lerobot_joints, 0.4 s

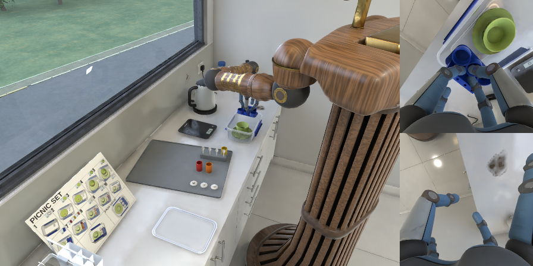R joints 66 77 -97 82 79 -81 49, 695 -540 167, -1 2 -100, 85 -53 -2, 53, tips 0 -37 179, 146 0 158, 0 36 179, -146 0 157. L joints 4 76 -98 78 76 -76 15, 666 -167 144, 3 -5 -100, -48 87 -6, 78, tips 0 20 179, 14 0 181, 0 -77 179, -17 -1 181. Torso joints 502. Base. Camera -478 1032 1102, 67 -47 -57, -59 -81 -2
{"right_j1.pos": 66.5, "right_j2.pos": 77.4, "right_j3.pos": -97.4, "right_j4.pos": 82.0, "right_j5.pos": 79.4, "right_j6.pos": -81.1, "right_j7.pos": 49.3, "right_grip.pos": 27, "right_thumb_x.pos": 0.0, "right_thumb_y.pos": -36.8, "right_thumb_z.pos": 178.8, "right_index_x.pos": 145.6, "right_index_y.pos": 0.1, "right_index_z.pos": 157.8, "right_middle_x.pos": 0.4, "right_middle_y.pos": 36.0, "right_middle_z.pos": 179.1, "right_ring_x.pos": -145.9, "right_ring_y.pos": 0.0, "right_ring_z.pos": 157.4, "left_j1.pos": 4.3, "left_j2.pos": 75.9, "left_j3.pos": -98.2, "left_j4.pos": 78.2, "left_j5.pos": 76.2, "left_j6.pos": -75.9, "left_j7.pos": 15.3, "left_grip.pos": 40, "left_thumb_x.pos": 0.0, "left_thumb_y.pos": 20.1, "left_thumb_z.pos": 179.2, "left_index_x.pos": 14.4, "left_index_y.pos": 0.1, "left_index_z.pos": 181.1, "left_middle_x.pos": 0.0, "left_middle_y.pos": -77.2, "left_middle_z.pos": 178.9, "left_ring_x.pos": -17.0, "left_ring_y.pos": -0.5, "left_ring_z.pos": 180.6, "t1.pos": 502.3, "forward.pos": 0.0, "left.pos": 0.0, "turn_left.pos": 0.0}

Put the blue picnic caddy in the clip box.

{"right_j1.pos": 66.5, "right_j2.pos": 77.4, "right_j3.pos": -97.4, "right_j4.pos": 82.2, "right_j5.pos": 79.4, "right_j6.pos": -81.2, "right_j7.pos": 49.4, "right_grip.pos": 27, "right_thumb_x.pos": 0.0, "right_thumb_y.pos": -37.1, "right_thumb_z.pos": 178.8, "right_index_x.pos": 146.3, "right_index_y.pos": 0.1, "right_index_z.pos": 157.9, "right_middle_x.pos": 0.4, "right_middle_y.pos": 36.4, "right_middle_z.pos": 179.3, "right_ring_x.pos": -146.3, "right_ring_y.pos": -0.1, "right_ring_z.pos": 157.1, "left_j1.pos": 4.5, "left_j2.pos": 75.9, "left_j3.pos": -98.2, "left_j4.pos": 78.5, "left_j5.pos": 76.2, "left_j6.pos": -76.1, "left_j7.pos": 15.8, "left_grip.pos": 40, "left_thumb_x.pos": 0.0, "left_thumb_y.pos": 20.5, "left_thumb_z.pos": 179.1, "left_index_x.pos": 10.2, "left_index_y.pos": -0.2, "left_index_z.pos": 179.2, "left_middle_x.pos": 0.0, "left_middle_y.pos": -77.4, "left_middle_z.pos": 178.9, "left_ring_x.pos": -13.2, "left_ring_y.pos": -0.2, "left_ring_z.pos": 179.0, "t1.pos": 502.4, "forward.pos": -0.1, "left.pos": 0.2, "turn_left.pos": 0.0}
